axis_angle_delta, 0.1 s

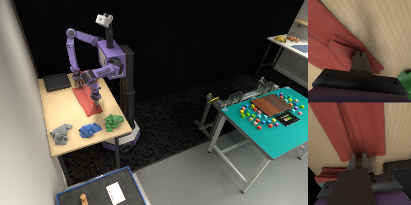R 353 -187 857, -9 0 -100, 100 0 -9, 20. L 265 147 830, 0 0 -100, -61 79 0, 4. Base. Camera 563 1729 2219, -39 -65 -65, -89 46 8

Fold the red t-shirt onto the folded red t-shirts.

right position: 0.0 0.0 0.0
left position: 0.7 0.3 1.7; rotation: 0.90 0.38 0.19 0.1; gripper: 0.1
base: 0.0 0.0 0.0
